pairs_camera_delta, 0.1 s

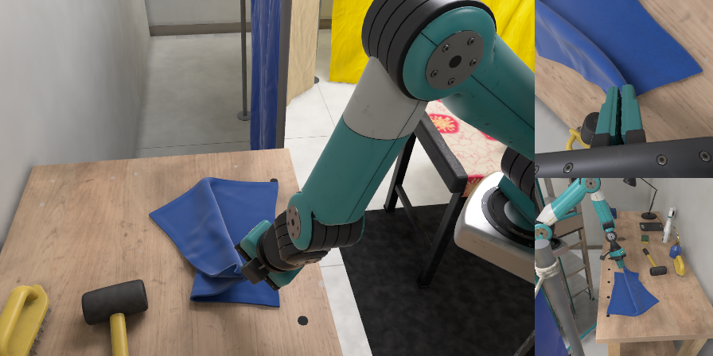R -24 150 779, -38 38 84, 68 73 -2, 2. Camera 944, 2 -73 -68

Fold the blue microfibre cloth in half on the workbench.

position x=+19 y=+27 z=+19 rotation rx=-0.1 ry=+0.6 rz=+5.2 grip=-1
